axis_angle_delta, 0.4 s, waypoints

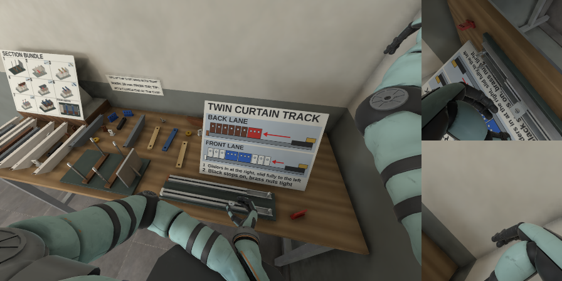R 620 -365 441, 0 0 -100, 100 0 0, 81, tips 13 -10 103, 18 89 104, 3 89 105. L 308 -15 82, 65 63 -41, -65 75 13, 30, tips 13 -18 105, 17 -61 105, 3 -61 105. Base. Head 12 46. Camera 95 15 623, 65 14 -75, 20 -98 -1

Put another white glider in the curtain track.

right position: -0.1 0.1 0.1; rotation: -0.87 -0.48 -0.04 0.1
left position: 1.4 5.0 2.2; rotation: -0.90 0.06 0.44 27.4; gripper: 3.0; thumb: 0.0 0.0 0.0; index: 0.0 0.0 0.0; middle: 0.0 0.0 0.0
head: 0.2 -0.1
